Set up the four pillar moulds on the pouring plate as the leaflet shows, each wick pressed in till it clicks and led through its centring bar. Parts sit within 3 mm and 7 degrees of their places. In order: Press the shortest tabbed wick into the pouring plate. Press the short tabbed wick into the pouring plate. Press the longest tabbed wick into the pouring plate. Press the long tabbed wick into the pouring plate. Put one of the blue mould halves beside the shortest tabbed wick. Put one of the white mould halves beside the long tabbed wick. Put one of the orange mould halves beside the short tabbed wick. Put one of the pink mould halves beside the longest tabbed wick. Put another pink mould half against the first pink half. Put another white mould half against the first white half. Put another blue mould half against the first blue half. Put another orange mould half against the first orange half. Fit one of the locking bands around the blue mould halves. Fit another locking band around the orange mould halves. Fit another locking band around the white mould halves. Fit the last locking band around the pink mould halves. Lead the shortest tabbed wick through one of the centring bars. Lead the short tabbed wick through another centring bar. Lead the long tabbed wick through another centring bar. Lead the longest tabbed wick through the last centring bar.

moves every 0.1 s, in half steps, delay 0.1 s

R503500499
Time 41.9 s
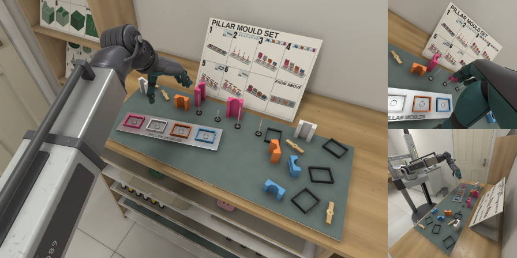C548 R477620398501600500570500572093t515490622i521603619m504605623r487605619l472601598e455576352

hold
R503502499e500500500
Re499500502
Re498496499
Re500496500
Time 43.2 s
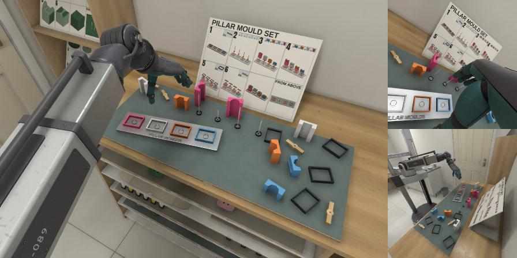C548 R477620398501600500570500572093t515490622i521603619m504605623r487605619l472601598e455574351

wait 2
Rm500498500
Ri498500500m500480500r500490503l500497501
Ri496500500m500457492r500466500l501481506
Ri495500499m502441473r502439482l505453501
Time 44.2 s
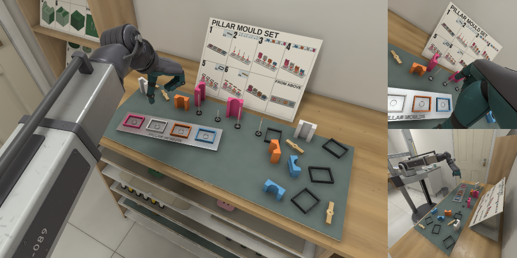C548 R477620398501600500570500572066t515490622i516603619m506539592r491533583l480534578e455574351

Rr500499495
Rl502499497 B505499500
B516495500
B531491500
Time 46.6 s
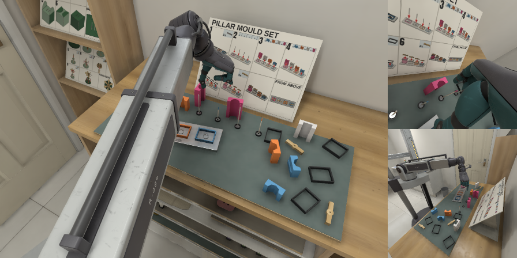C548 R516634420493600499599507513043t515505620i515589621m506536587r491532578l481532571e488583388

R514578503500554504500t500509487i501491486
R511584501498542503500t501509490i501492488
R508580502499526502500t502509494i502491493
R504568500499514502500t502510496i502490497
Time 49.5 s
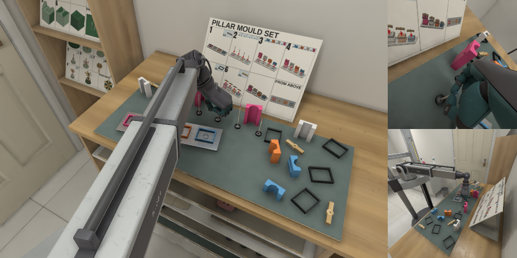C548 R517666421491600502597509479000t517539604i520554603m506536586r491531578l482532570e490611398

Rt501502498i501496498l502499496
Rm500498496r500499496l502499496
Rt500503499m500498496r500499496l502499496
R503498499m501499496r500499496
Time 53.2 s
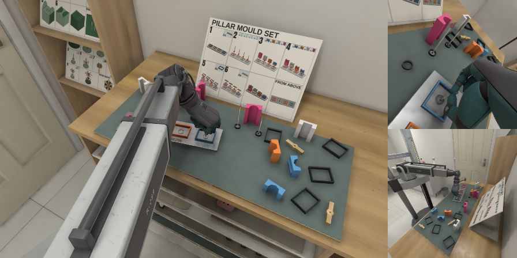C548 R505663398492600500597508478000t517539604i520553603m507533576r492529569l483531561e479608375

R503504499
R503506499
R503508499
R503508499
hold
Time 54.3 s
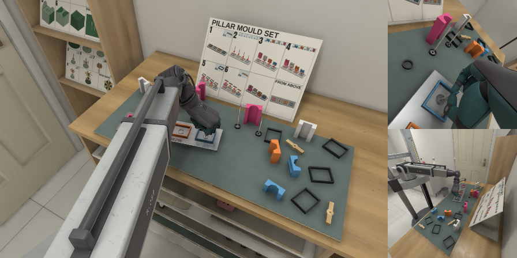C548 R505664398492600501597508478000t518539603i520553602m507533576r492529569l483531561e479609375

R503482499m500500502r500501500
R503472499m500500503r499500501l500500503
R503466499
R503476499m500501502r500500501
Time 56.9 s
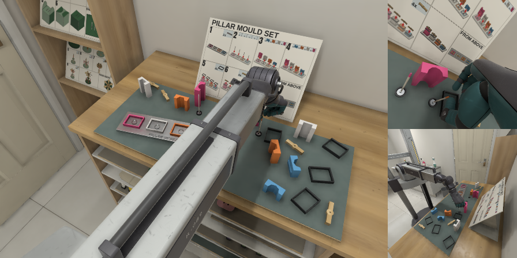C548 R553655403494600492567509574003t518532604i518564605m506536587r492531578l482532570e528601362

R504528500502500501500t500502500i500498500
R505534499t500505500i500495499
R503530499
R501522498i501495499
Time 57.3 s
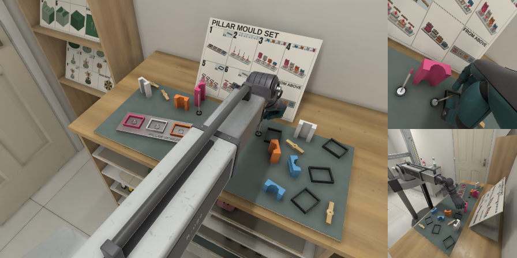C548 R554660403494600493566509574000t518535604i518561604m506536587r492531578l482532570e529606362

R501516498i501495499
Rt500501500
R503502499t500502500i501496499
Rt500503500i500497499
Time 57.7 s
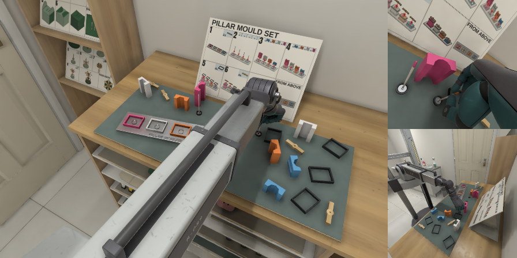C548 R554663403494600493567509574000t518538604i520555603m506536587r492531578l482532570e529608362

Rt500504500
Rt500500499m500500499l501500500
Rt501501497i501497498m500498496r500499496l501500497
Rl502499496
Rt501503498i501497498m500498496r500499496
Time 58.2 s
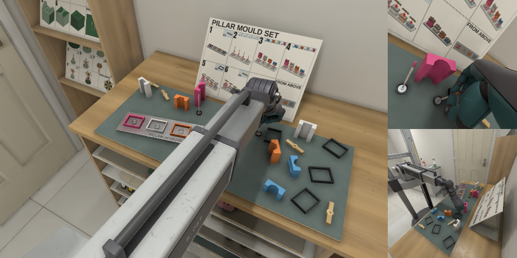C548 R554663403494600493567509574000t518539603i520553602m506535585r492531576l482532568e529608362

Rt500503499m500498496r500499496l501499496
Rm500498496r500499496
R503492499t500502499i500498499m500499496r500499496
R503484499r500500497
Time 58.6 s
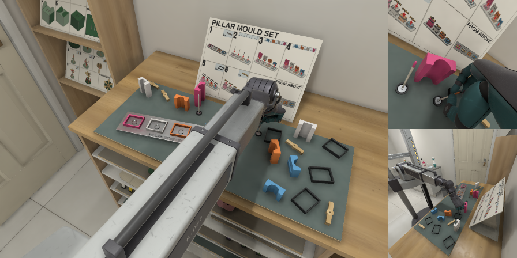C548 R554663403494600493567509574000t518539603i520553602m506533580r492530572l483531564e529607362

R502474501t500502499
R502468501
R503468499
R501476498
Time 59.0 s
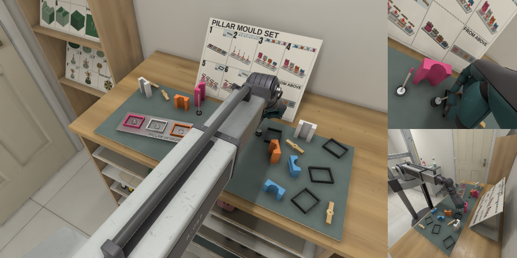C548 R554657403494600493567509574000t518539603i520553602m506533578r492530571l483531563e529602362

R501488498
hold
hold
hold
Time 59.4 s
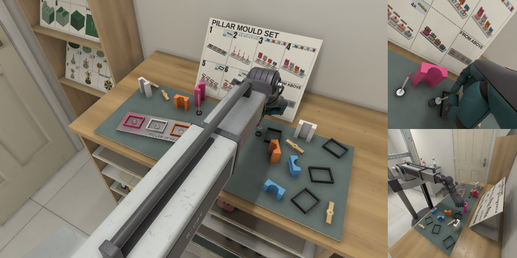C548 R554655403494600493567509574000t518539603i520553602m506533578r492530571l483531563e528601361

R488484500
R467470502
R426468501
R392480500
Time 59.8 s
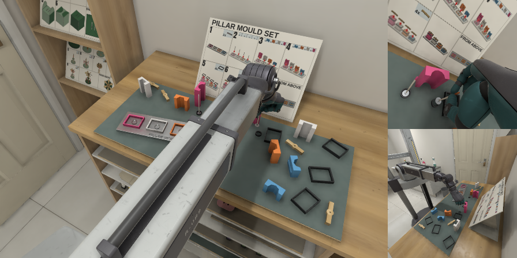C548 R546650403494600493567509574000t517539603i520553602m506533578r492530571l483531563e522597361

R373488501
R370494502501502503500
R369498504
R367498503
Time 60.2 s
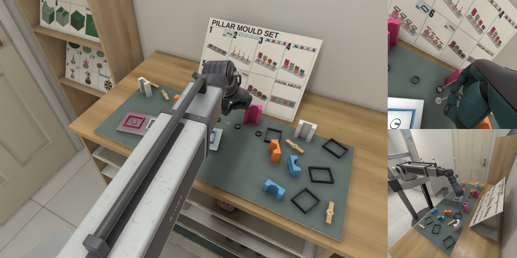C548 R518649404494600494567509573000t517539603i520553602m506533578r492530571l483531563e498596360

R370498502t500503499r500500498
R372500503i500497499m500500499r500500497l501500499
R392508503500500504500m500500498
R414516502
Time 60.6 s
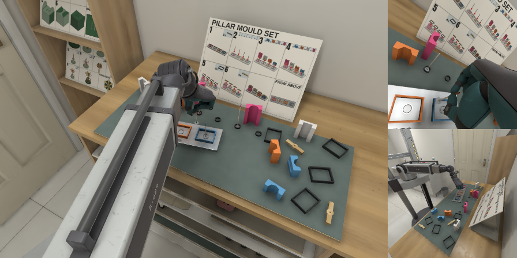C548 R492649404493600494567509573000t517539604i520553603m506533577r492530569l483531562e477596359

R446524502
R474526501
R493516501
R500504500i500498499
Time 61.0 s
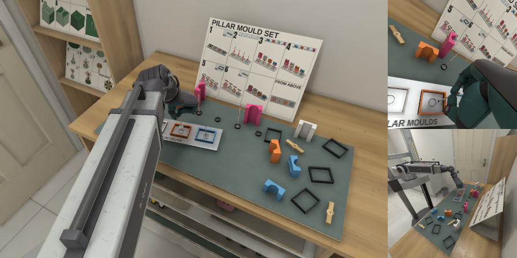C548 R484653404492600494567510573000t517539604i520553603m506533576r492530569l483531561e471599359

Rm500500501r499500499l500501501
Rr499500500l500501502
R502502501m500500502
R501512503
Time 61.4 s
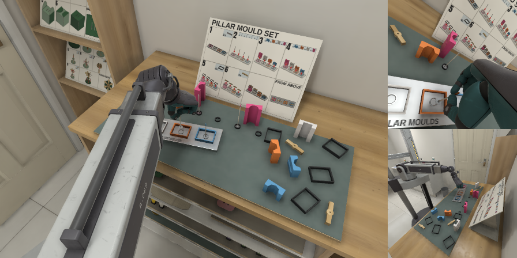C548 R484654404492599494567510573000t517539604i520553603m506533577r492530570l482531562e471599359

R501520503
R502522501
R502520501
R503514502
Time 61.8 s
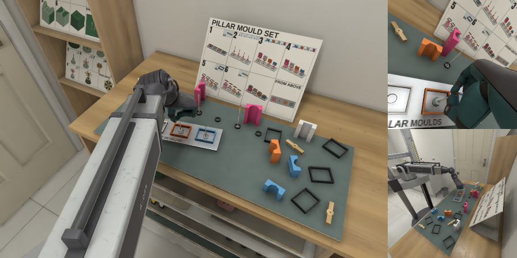C548 R484658405492599494567510573000t517539604i520553603m506533578r491530570l482531562e470603360

R503510502
R503508499
hold
R503502499
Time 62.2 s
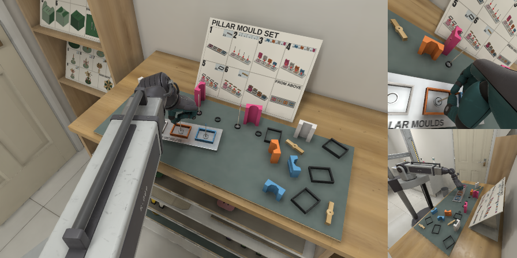C548 R484660405492599494567510573000t517539604i520553603m506533578r491530570l482531562e471604360

hold
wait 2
R503504499
R503506499
R503508499
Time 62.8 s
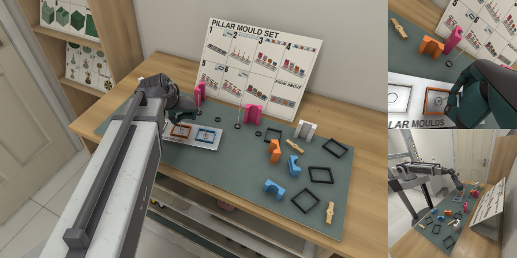C548 R484660405492599494567510573000t517539604i520553603m506533578r491530570l482531562e471605360

R502508501
hold
Rt501502499
hold
Rr500500499
R503502499i500498499m500500499r500500498l501500500
R503498499t501502500
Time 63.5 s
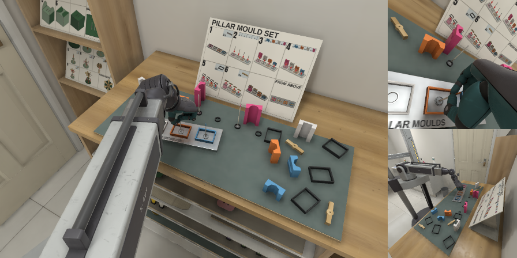C548 R484661405492599494567510573000t518539603i520552602m506533578r492530570l482531562e470605360

R503494499i500499499m500501500r500500499l501500501
R504488500i500499500
R503480499m500501502r500500501l501500502
R502470501l501500502
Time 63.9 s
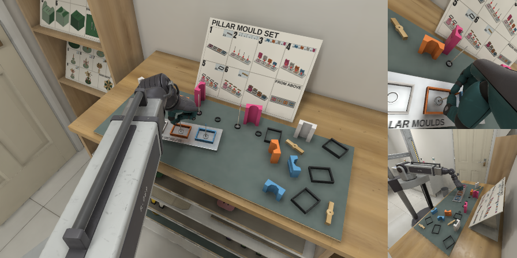C548 R484659405492599494567510573000t518538605i520553603m506534577r492530570l483531562e471604360

R502466501m500500502l501500502
R504476500t500502498
Ri500498499r499500500l500501502
Rt499501499i500499499m500500501
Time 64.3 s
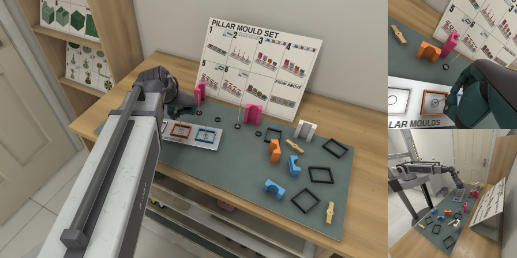C548 R484654405492599494567510573000t518540604i520552602m507534579r492530572l483531564e471600360

R502500501
R504496500t500504498i501498498m500501502r501500500l501500502
R513482501t501510494i502492494m500501500r500500499l501500501
R529466505t503518488i504485488m500500498r500500497l501500499
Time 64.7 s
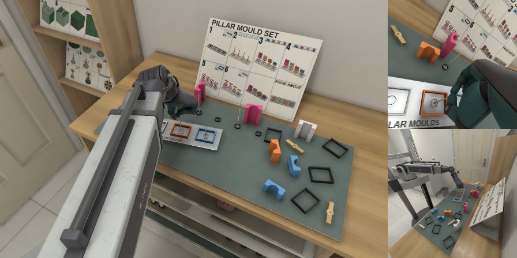C548 R485653405492599494567510573000t518541603i520551601m507534581r492530573l482531565e471599360

R565464512498498499500t504523481i505481482m500499496r500499496l501500497
R600472515t504522482i505482483r500499497
R624482517t503515489i503488490m500499500r500499500l501500500
R629490520501500498500t501502498i500501499m500501505r500501503l500500504
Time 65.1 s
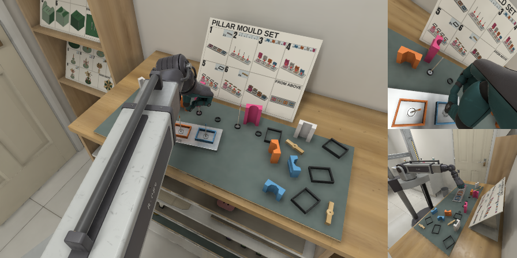C548 R502646408492599493566511574000t517542602i520551601m507533577r492529570l483531562e486594363

R629494520t500491501i498512503m500501506r500500505
R624494517499500497500t500490502i498512504m500501506r500500504
R608496516499500497500i498510503m500501503r500501503l500501502
R589500514t500496501m500501503r499502503l500502505
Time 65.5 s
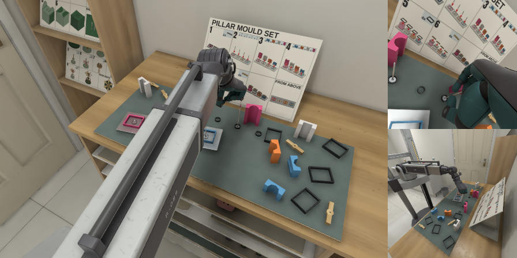C548 R527645412493599492566510574000t517533604i518562605m507534584r492530576l482531566e507593369

R560508509m499501502
R535512504m499501502l500501502
R516508500l500500501
R507504499l500500501
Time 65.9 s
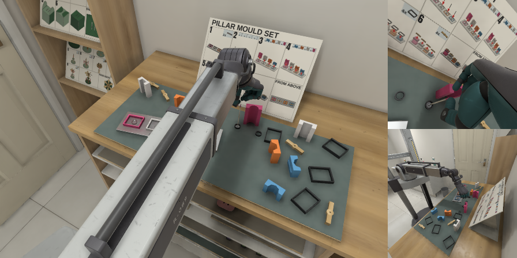C548 R536647413494600492566510574003t518532604i518564605m506536587r491532578l482532570e514594370

hold
hold
R500514496
R500528496503500499500t500502500i500498500
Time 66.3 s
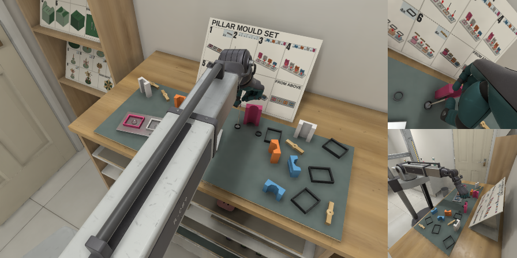C548 R536648413494600492567510574003t518532604i518564605m506536587r491532579l482532570e514595370

R502534497t500505500i501495499
R502530497
R501524498i501495499
R503514499i501496499
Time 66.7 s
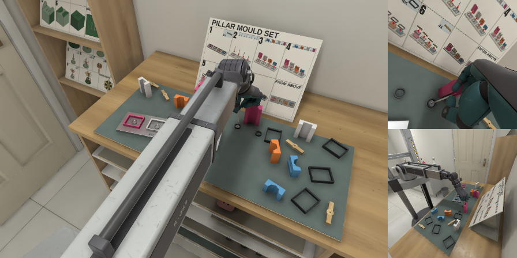C548 R536655412494600494567508574000t518537604i519559604m506536587r491532579l482532570e513601369

R503506499t500501500i500496499
Rt500502500i500496499
Rt500503500i500496499
Rt500503500
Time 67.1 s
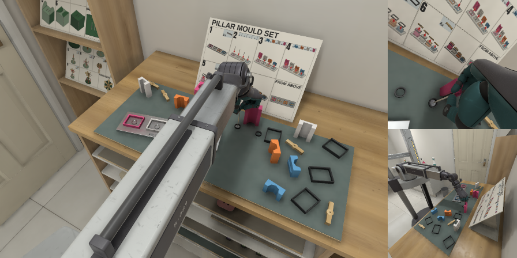C548 R536655412494600494567508574000t518539604i520554603m506536587r491532579l482532570e513602369

Rt500500499i500499499
Rt500502497i500498498m501499497r500499496l501500498
Rm501498496l501499496
Rt501503499i501497499m500498496r501499496
Rm500498496r501499496l501499496
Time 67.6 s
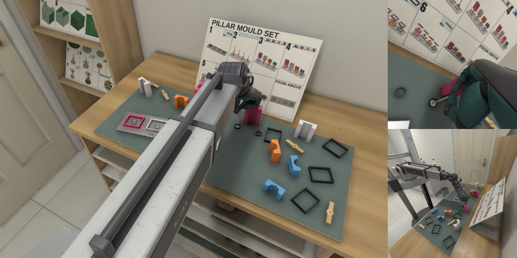C548 R536655412494600494567508574000t517539603i520554602m507534584r491531576l482532567e513601369

Rm500499496r500499496l501499496
R503492499t500503499m500499496r500499496l501500497
R503484499t500502499i500498499r500499496
R503472499m500500498
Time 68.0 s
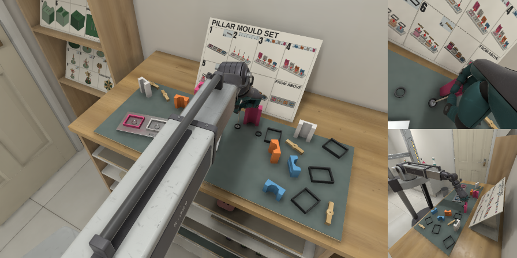C548 R536654412494600494567508574000t518539604i520553603m507533579r492530572l483531563e513600369

R503466499m500501499r500500498l500500501
R503470499
R503478499
hold
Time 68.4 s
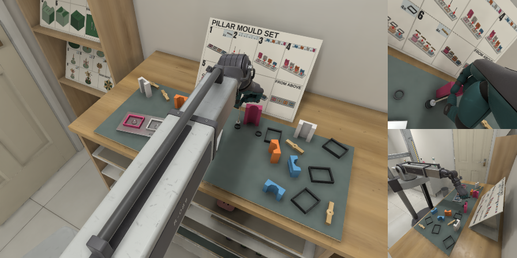C548 R536648412494600494567508574000t518539604i520553603m506534578r492529570l483531562e513595369

R502496501
hold
hold
R479498500
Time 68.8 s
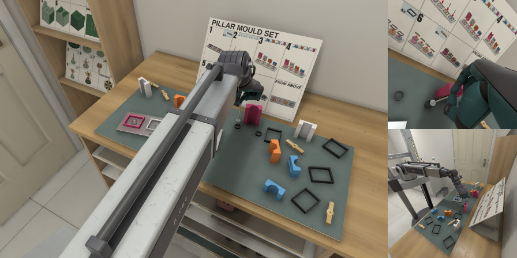C548 R536647412494600494567508574000t518539604i520553603m506534578r492530570l483531563e513595369

R453498501
R420496503
R397496503
R380494505
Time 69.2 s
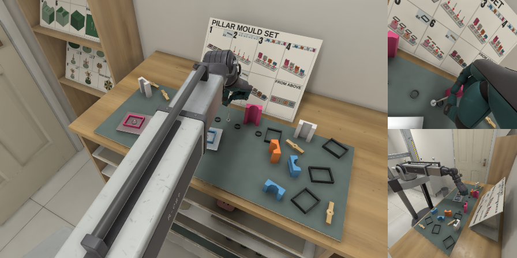C548 R521647413495600494567508574000t518539604i520553603m506534578r492530570l483531563e500594369

R373494506
R373494506499500502500
R373496504t501503499
R375496505t501504498i500497498m500500499r500500498l501500500
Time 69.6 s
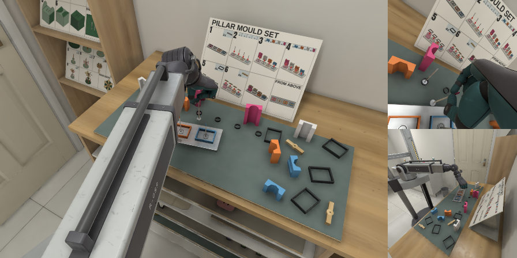C548 R493646414495600494567508574000t518539604i520553603m506534578r492530570l483531563e477593369

R374494507
R374494507r500500497
R374494507m500499499l501500500
R375494505
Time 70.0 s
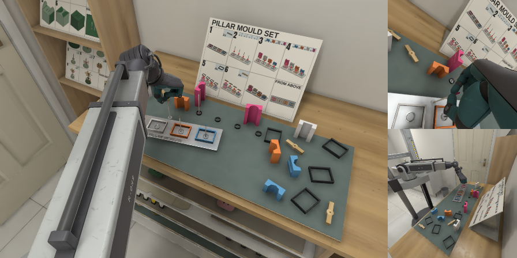C548 R467645415495600494567508574000t518540604i520553602m507533577r492530569l483531562e455593370

R381494506
R398498506
R416502505
R445508503
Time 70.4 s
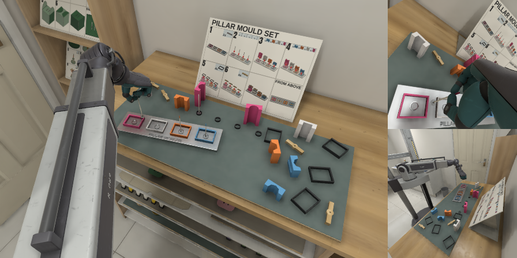C548 R444644416495600494567508574000t518540604i520553602m507533576r492529569l483531561e437592372

R467512502
R488510500
R500504500499500502500t500502499i500498499
R504500500m500501501r499500500l500501501
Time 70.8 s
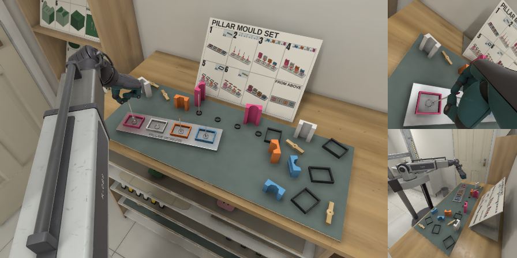C548 R440646416494600493567509574000t518540604i520553602m507533576r492529569l483531561e433594372

Rl500501502
Rm500501502
R502508504500500504500
R504518505
R504522505
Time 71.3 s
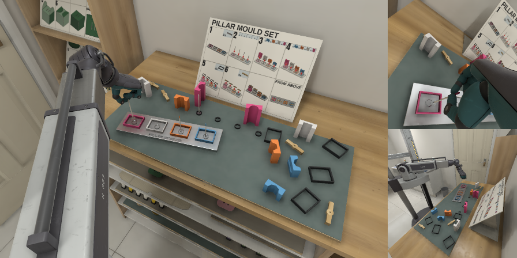C548 R440647417492599493567510574000t518539604i520553603m507534578r492530570l482531562e434595373

R503518502499500502500
R503512502
R503508499
R503506499
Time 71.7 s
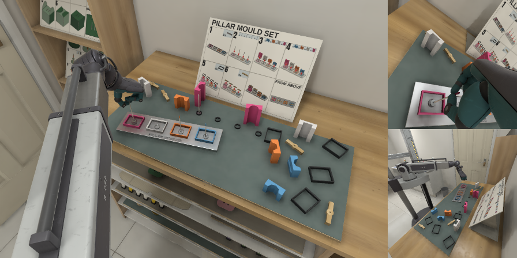C548 R440651417492599492567511574000t518539604i520553603m507534578r492530570l482531562e435597373

R503506499
hold
hold
hold
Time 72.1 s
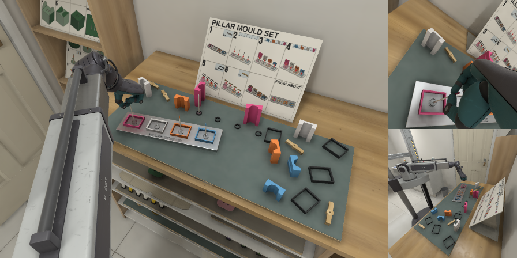C548 R440652417492599492567511574000t518539604i520553603m507534578r492530570l482531562e435598373

R502502501
R502506501
R503506499
R503506499
hold
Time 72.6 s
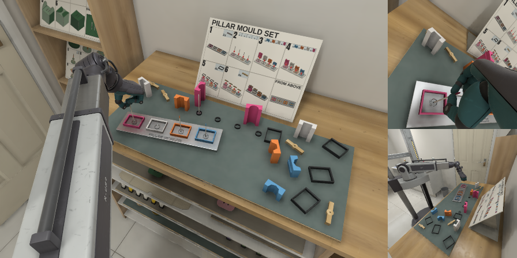C548 R440653417492599492567511574000t518539604i520553602m507534578r492530570l482531562e434599373

hold
R504502500
Rt501503499
Rm500500499
R503498499i500499500
R503492499
R503486499m500500501
